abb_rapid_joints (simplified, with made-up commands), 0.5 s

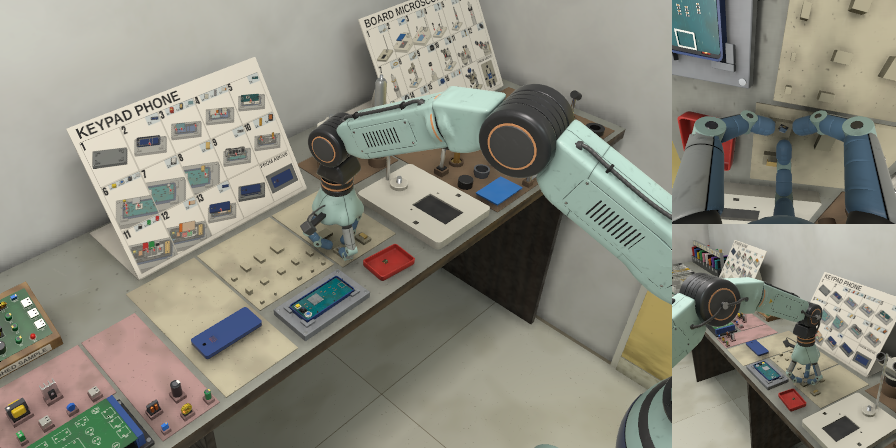R joints 9 45 62 0 61 30, 609 -103 11, 0 -3 -100, 78 -62 2, 22, tips 0 -19 133, 17 10 133, -16 9 133. Torso joints 154. Camera 159 778 866, 36 -69 -63, -89 -46 0
MoveAbsJ [8.6,45.1,62.2,-0.3,61.5,30.3], v10, fine, tool0;
g_MoveTo 22.3;
Set_thumb [0.0,-19.3,132.8];
Set_index [16.7,9.6,132.6];
Set_middle [-16.3,9.4,132.8];
Set_torso [153.9];

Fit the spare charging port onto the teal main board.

MoveAbsJ [8.7,45.2,62.6,-0.2,61.0,29.7], v10, fine, tool0;
g_MoveTo 22.2;
Set_thumb [0.0,-19.4,132.8];
Set_index [16.9,9.6,132.6];
Set_middle [-16.3,9.6,132.8];
